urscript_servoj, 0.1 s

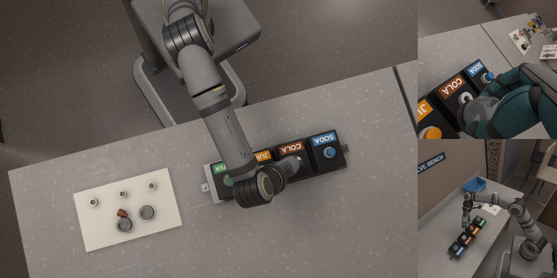R joints 31 37 26 69 22 78 -97, 532 -21 169, 0 0 -100, 14 99 0, 30, tips 13 17 105, 18 59 106, 4 60 105. Torso joints 537. Base. Camera 484 -203 1094, -11 8 -99, 54 84 0
servoj([0.5492, 0.6529, 0.4525, 1.2113, 0.3814, 1.3699, -1.6944])
rq_move(159)
set_thumb([0.013, 0.017, 0.105])
set_index([0.018, 0.059, 0.106])
set_middle([0.004, 0.060, 0.105])
set_torso([0.537])
set_base([0.000, 0.000, 0.0000])

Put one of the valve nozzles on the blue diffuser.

servoj([0.4150, 0.7606, 0.4836, 1.0479, 0.3210, 1.4562, -1.7019])
rq_move(206)
set_thumb([0.013, 0.027, 0.103])
set_index([0.017, 0.052, 0.104])
set_middle([0.004, 0.056, 0.104])
set_base([0.000, 0.000, -0.0002])
